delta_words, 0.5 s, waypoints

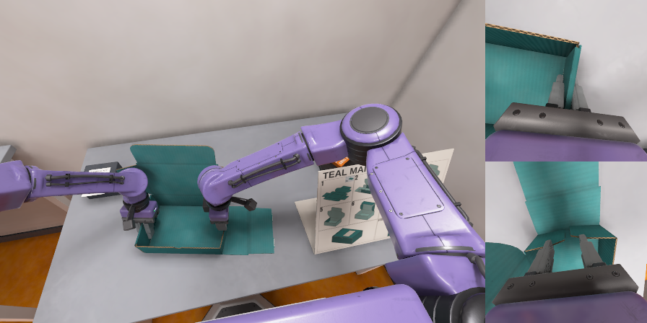R -63 650 267, 0 100 1, -1 1 -100, 50. L -315 707 239, -1 93 -37, -100 0 3, 14. Base. Head -9 53. Camera 740, 0 80 60, 100 0 0

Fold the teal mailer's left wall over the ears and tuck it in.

R right 1 down 7 away 2 tipaway 0 open 1 L right 2 down 14 close 3 B500500500
